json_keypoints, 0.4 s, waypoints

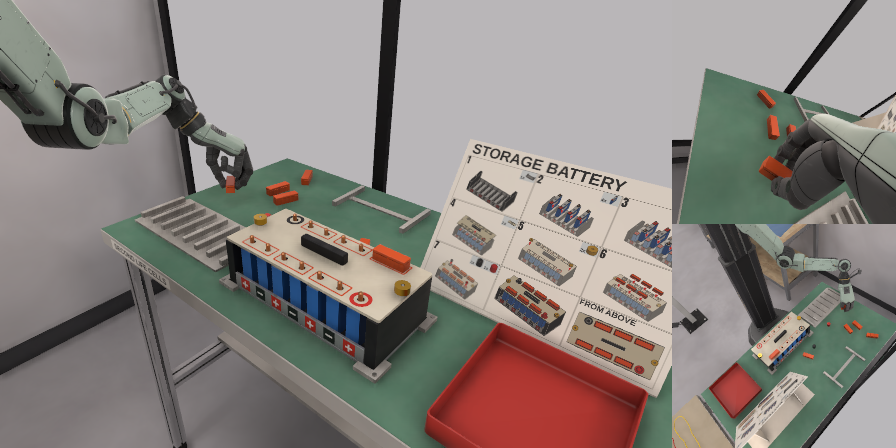R 629 308 920, 0 0 -100, 82 -58 0, 15, tips 19 38 148, 32 72 150, 7 73 150, -13 51 68. Base. Camera 70 -658 1414, 61 62 -49, 72 -69 2
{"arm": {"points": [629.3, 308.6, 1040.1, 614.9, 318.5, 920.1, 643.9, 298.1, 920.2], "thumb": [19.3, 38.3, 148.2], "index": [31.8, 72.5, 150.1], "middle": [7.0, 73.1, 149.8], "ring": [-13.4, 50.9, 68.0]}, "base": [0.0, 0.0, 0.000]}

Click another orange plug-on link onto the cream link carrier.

{"arm": {"points": [617.5, 280.1, 1100.4, 608.1, 285.8, 980.5, 625.7, 274.8, 980.4], "thumb": [24.1, 74.6, 132.0], "index": [27.6, 53.2, 142.9], "middle": [6.5, 54.2, 140.7], "ring": [-13.3, 51.0, 67.6]}}
